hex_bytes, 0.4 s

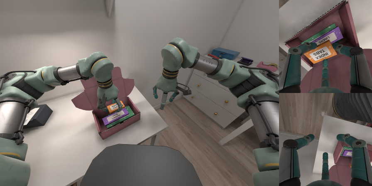R 121 351 333, 0 100 0, -98 0 -21, 69, tips 0 -42 147, 37 21 147, -37 21 147. L -144 392 323, 0 100 0, -85 0 -53, 52, tips 0 31 146, 30 -18 146, -31 -18 146. Base. Camera 519, 0 67 75, 100 0 0

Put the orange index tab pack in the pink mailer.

80080080080080080083280080080080080080080080080080A826A0F800800800BD18008008008008008007F47FE800800800800
